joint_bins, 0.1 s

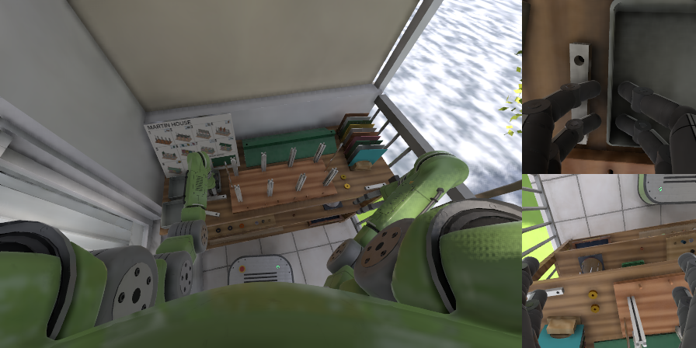R joints 49 -41 87 72 108 161 -30, 295 -440 264, 0 0 -100, 0 100 0, 126, tips 18 -74 147, 18 74 147, -18 74 147, -18 -74 147. L joints 4 7 20 62 143 113 -33, 497 228 32, -6 -1 -100, 99 15 -6, 15, tips 18 16 147, 18 -16 146, -18 -15 147, -18 15 147. Torso joints 819. Base. Camera 99 -4 870, 50 -3 -86, -5 -100 0

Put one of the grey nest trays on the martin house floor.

128 128 128 128 128 128 128 255 128 128 128 128 128 128 128 128 128 128 128 128 128 128 128 128 128 128 128 14 128 126 128 128 130 128 128 130 128 128 126 128 128 128 128 128
